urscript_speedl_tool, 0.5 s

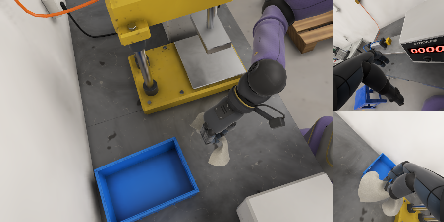R 59 633 250, -1 100 1, -94 -1 -33, 0, tips 17 40 102, 26 50 106, 7 50 106. L 459 642 51, 3 100 7, 48 -8 88, 83, tips 17 11 104, 26 -92 107, 7 -92 107. Camera 868, -10 89 45, 99 11 0

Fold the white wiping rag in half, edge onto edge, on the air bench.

speedl(in_tool([0.007, 0.194, -0.009, 0.01, 0.00, -0.02]), a=5) # right
rq_move(255) # right
set_thumb([0.000, 0.000, 0.000]) # right
set_index([0.000, 0.000, 0.000]) # right
set_middle([0.000, 0.000, 0.000]) # right
speedl(in_tool([0.000, 0.000, 0.000, 0.00, 0.00, 0.00]), a=5) # left
rq_move(0) # left
set_thumb([0.000, 0.000, 0.000]) # left
set_index([0.000, 0.000, 0.000]) # left
set_middle([0.000, 0.000, 0.000]) # left
